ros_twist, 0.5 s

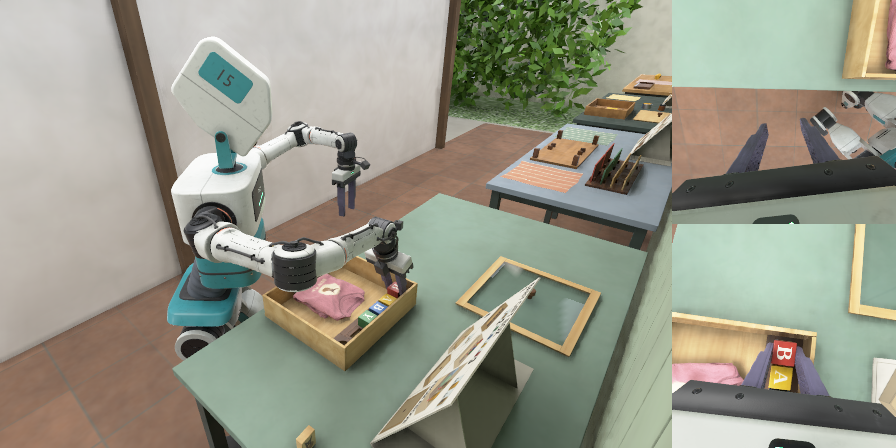R 549 -162 60, 25 25 -94, 72 -70 0, 39. L 425 231 136, 0 0 -100, -56 -83 1, 60. Base. Camera 352 -1090 801, 2 88 -48, 100 -4 -3

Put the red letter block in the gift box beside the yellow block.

right_twist: {linear: {x: 0.002, y: 0.000, z: -0.010}, angular: {x: 0.00, y: 0.00, z: 0.00}}
right_gripper: {position: 0.029}
left_twist: {linear: {x: 0.000, y: 0.000, z: 0.000}, angular: {x: 0.00, y: 0.00, z: 0.00}}
left_gripper: {position: 0.060}
cmd_vel: {linear: {x: 0.000, y: 0.000}, angular: {z: 0.000}}
